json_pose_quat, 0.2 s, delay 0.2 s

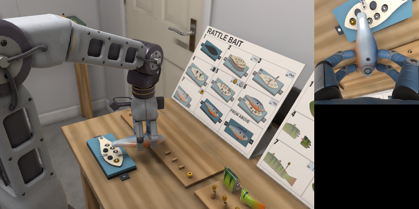R 612 128 60, 0 0 -100, 35 94 0, 46, tips 18 -31 132, 18 31 131, -18 30 131, -18 -30 131. Camera 292 -506 589, 43 75 -50, 87 -49 0
{"arm": {"position": [0.612, 0.128, 0.060], "rotation": [0.000, 0.179, 0.984, 0.001], "gripper": 0.046, "thumb": [0.018, -0.031, 0.132], "index": [0.018, 0.031, 0.131], "middle": [-0.018, 0.030, 0.131], "ring": [-0.018, -0.030, 0.131]}}

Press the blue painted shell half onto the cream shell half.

{"arm": {"position": [0.590, 0.136, 0.060], "rotation": [0.001, 0.322, 0.947, 0.000], "gripper": 0.032, "thumb": [0.018, -0.028, 0.131], "index": [0.018, 0.025, 0.129], "middle": [-0.018, 0.023, 0.129], "ring": [-0.018, -0.024, 0.129]}}
